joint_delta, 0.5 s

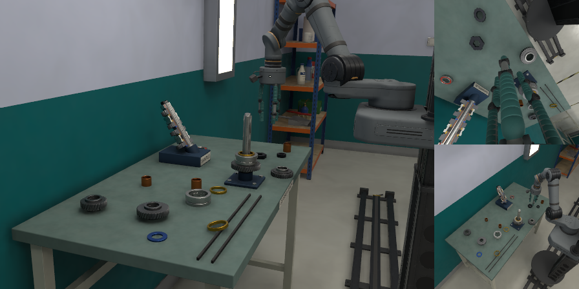R joints -12 50 27 112 -12 48 38, 482 -175 193, -1 0 -100, -100 -4 1, 53. Torso joints 805. Base. Camera 114 1466 516, 33 -91 -25, -94 -34 2

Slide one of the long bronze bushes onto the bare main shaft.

R618491633403512452407500 B500500500
